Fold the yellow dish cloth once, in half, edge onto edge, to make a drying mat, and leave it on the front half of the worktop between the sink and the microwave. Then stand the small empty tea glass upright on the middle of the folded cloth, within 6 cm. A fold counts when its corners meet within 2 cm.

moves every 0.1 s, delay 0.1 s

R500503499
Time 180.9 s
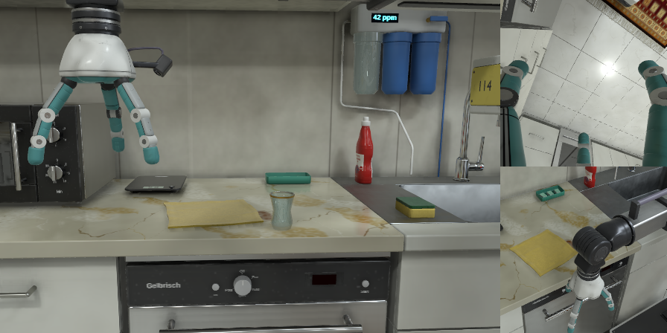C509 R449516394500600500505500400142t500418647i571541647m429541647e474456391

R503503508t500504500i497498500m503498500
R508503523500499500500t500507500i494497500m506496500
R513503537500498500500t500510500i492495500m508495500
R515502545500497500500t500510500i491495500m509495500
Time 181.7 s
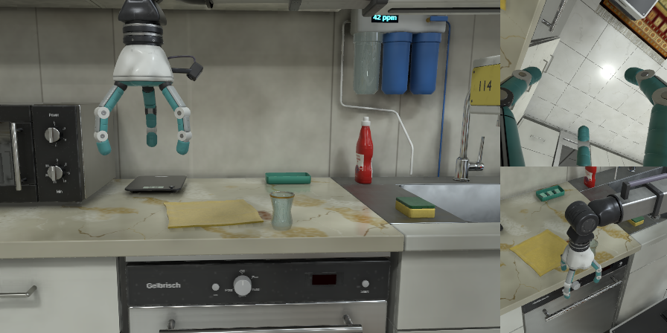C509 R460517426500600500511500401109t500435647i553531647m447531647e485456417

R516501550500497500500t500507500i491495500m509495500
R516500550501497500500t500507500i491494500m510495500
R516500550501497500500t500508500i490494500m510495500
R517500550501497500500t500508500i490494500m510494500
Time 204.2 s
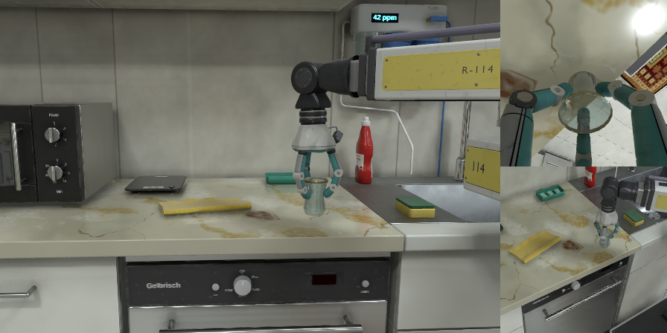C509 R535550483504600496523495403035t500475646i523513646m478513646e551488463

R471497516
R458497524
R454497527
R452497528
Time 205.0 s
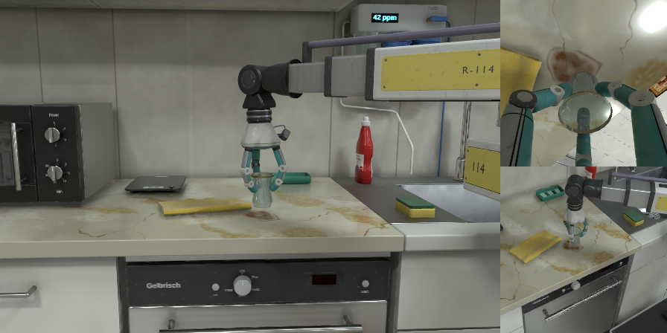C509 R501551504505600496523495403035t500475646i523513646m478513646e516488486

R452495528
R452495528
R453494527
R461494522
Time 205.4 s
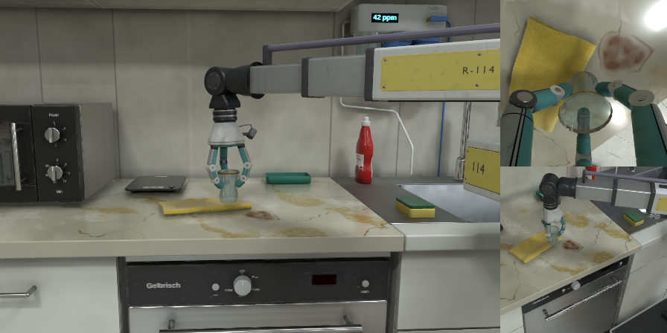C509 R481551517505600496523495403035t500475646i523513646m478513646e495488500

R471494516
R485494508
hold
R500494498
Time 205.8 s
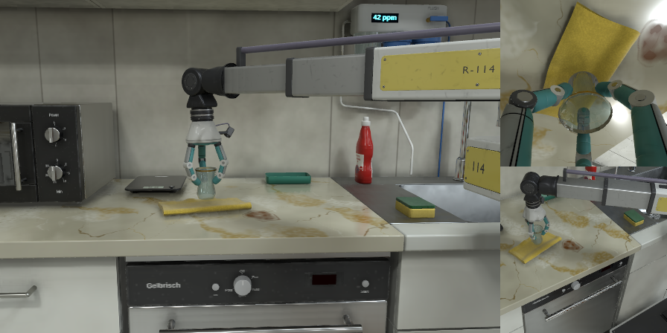C509 R471551523505600496523495403035t500475646i523513646m478513646e488488505

hold
hold
Ri485492494m514494494
hold
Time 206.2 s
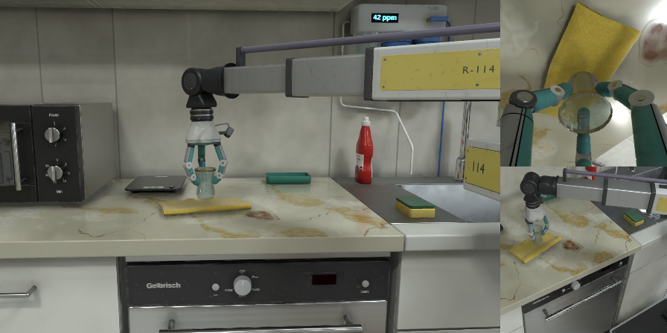C509 R471551523504600496523495403035t500475646i523513646m478513646e488488504

hold
R500494498
hold
hold
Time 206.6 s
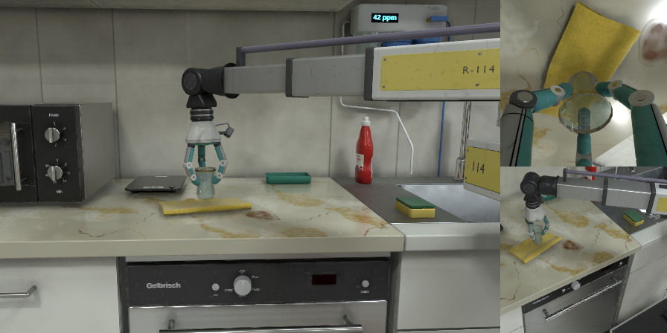C509 R471551523504600496523495403035t500475646i523513646m478513646e488488504

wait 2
R499495499
hold
R500496499
R500496499
R500497499
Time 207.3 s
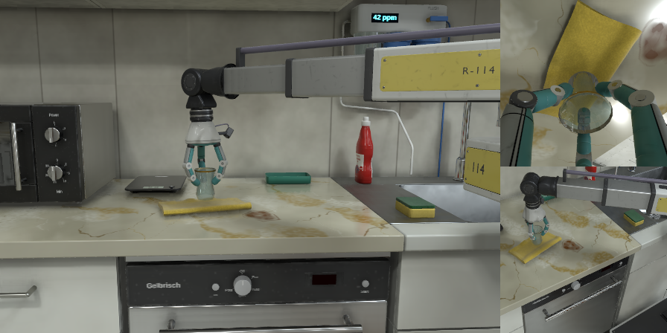C509 R471552523504600496523495403035t500475646i523513646m478513646e488489504

R500498499
R500498498
R500498499
R500498499
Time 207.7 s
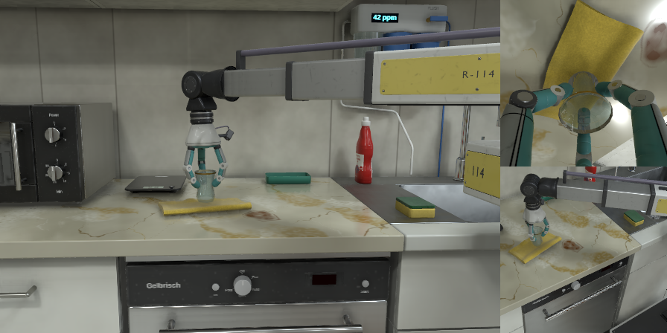C509 R471553523504600496523495403035t500475646i523513646m478513646e488491504

R500499499
R500499499
R500499499
R500499499m513492494
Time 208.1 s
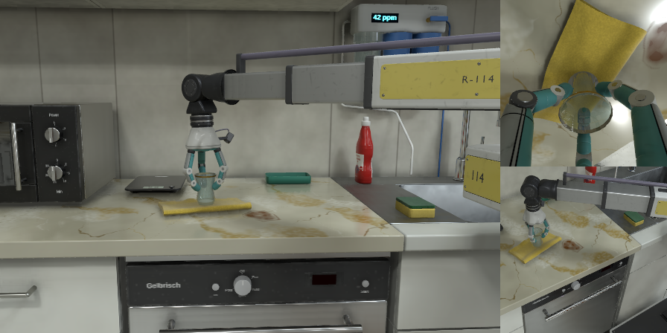C509 R471555523504600496523495403035t500475646i523513646m478513646e488493504

R500499499
R499499499
R500494499e498500518
hold
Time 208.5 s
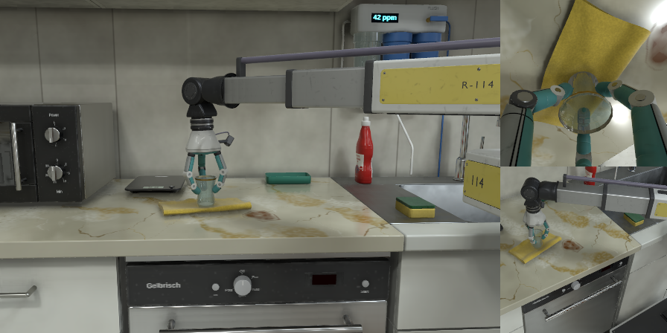C509 R471557523504600496523495403035t500475646i523513646m478513646e488494504

hold
R500494499
hold
Rt500509497i487494495m511494496
Rt500504499i494497498m505497498
Rt500499500i501500500m501500500
Rm500501500
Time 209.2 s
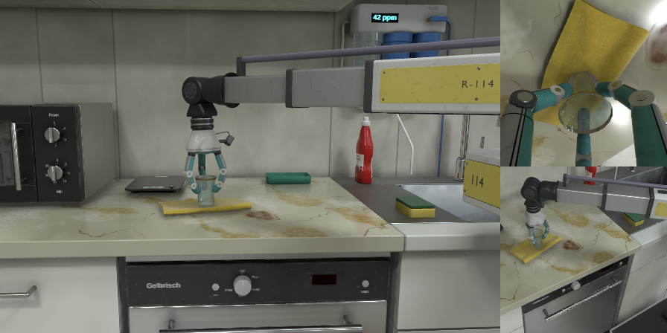C509 R471557523504600496523495403037t500474647i524514647m477513646e488494504

Rt500499500m499500500
Ri500501500m499500500
Rt500498500i501501500m498501500
Rt500493500i505503500m495503500
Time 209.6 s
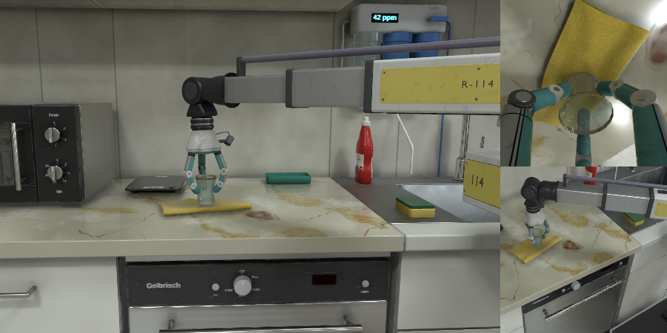C509 R471557523504600496523495403039t500473647i525514647m476514647e488494504

Rt500490500i508504500m492505500
Rt500489500i509506500m490506500
Rt500490500i509506500m490506500
Rt500493500i506504500
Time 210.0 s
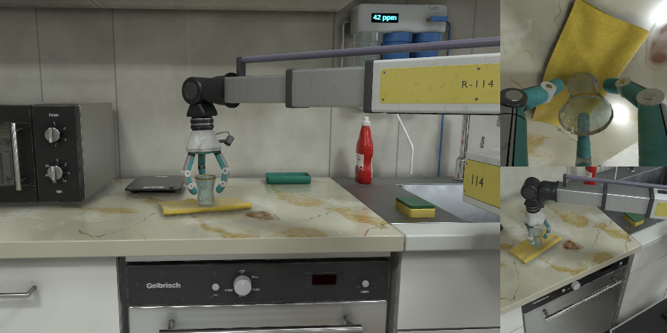C509 R471557523504600496523495403063t500460647i534520647m466520647e488494504

hold
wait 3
R500493499
R500488499e497494518
R500480499e497486518
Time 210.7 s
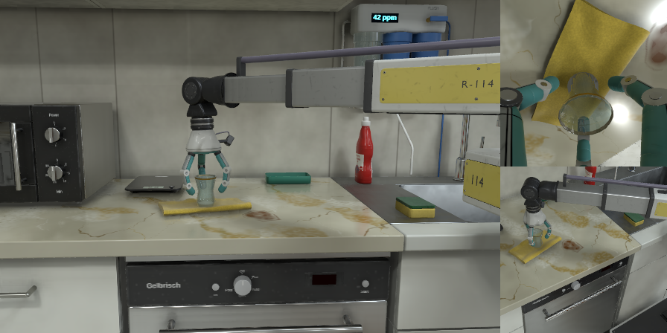C509 R471556523504600496523495403070t500457647i537522647m462522647e488493504

R500472499e497480518
R500466499e497478518
R500465499e497477518
R499465499e497478518
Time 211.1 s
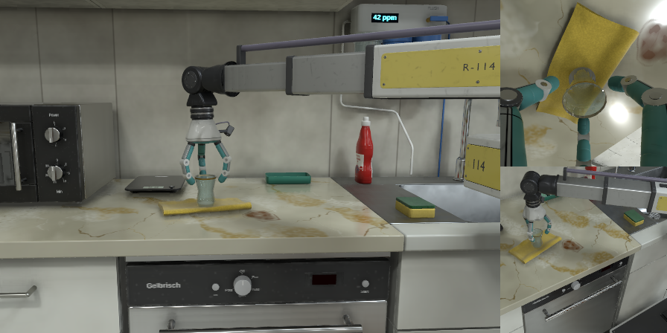C509 R471548523505600496523495403070t500457647i537522647m462522647e488483504

R499466498e497478518
R500466498e497478518
R500466499e498478518
R500469499e498478519
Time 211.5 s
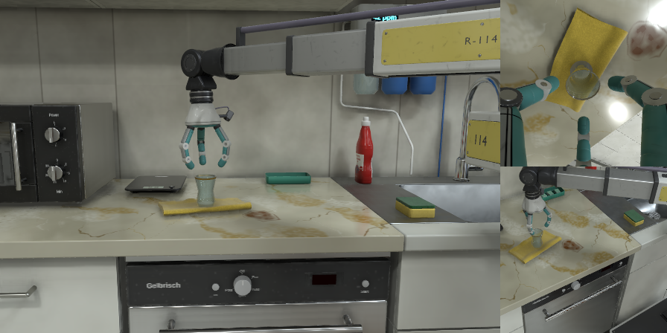C509 R471538523505600496523495403070t500457647i537522647m462522647e488473504

R500476499e498481519
R500485499
hold
hold
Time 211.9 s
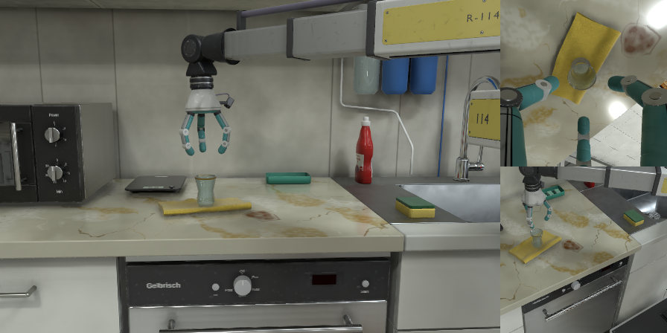C509 R471531523504600496523495403070t500457647i537522647m462522647e488469504

hold
hold
hold
hold
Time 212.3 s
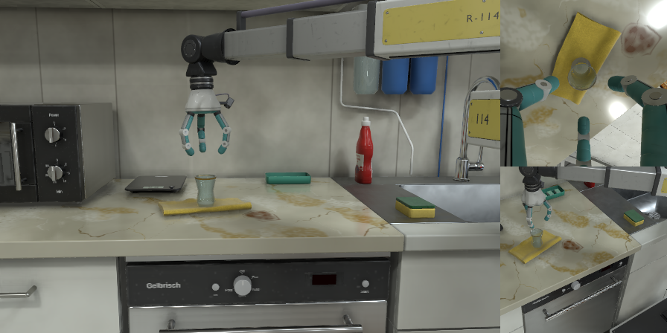C509 R471532523504600496523495403070t500457647i537522647m462522647e488469504

hold
hold
hold
hold
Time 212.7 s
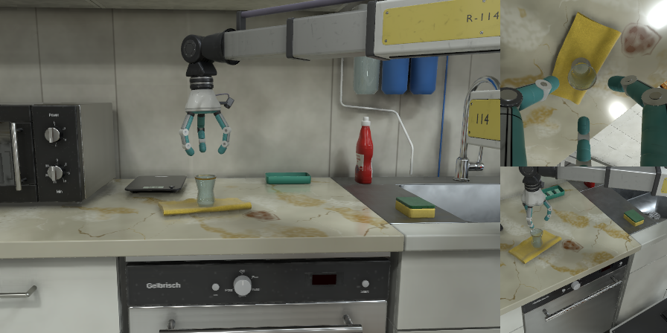C509 R471532523504600496523495403070t500457647i537522647m462522647e488469504

done
